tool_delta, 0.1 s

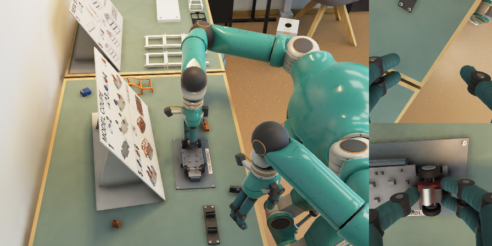R 30 960 981, -1 100 0, -7 0 100, 23, tips 0 -21 146, 12 19 147, -12 19 147. L 173 832 615, 0 100 0, 85 0 53, 69, tips 0 44 145, 12 -43 146, -12 -43 146. Base. Camera 1002, 1 67 74, 100 -1 0

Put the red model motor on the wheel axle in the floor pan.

R500500501500500500485t500507498i500495499m500495499 L500500500500500500499t500500500i500500500m500500500
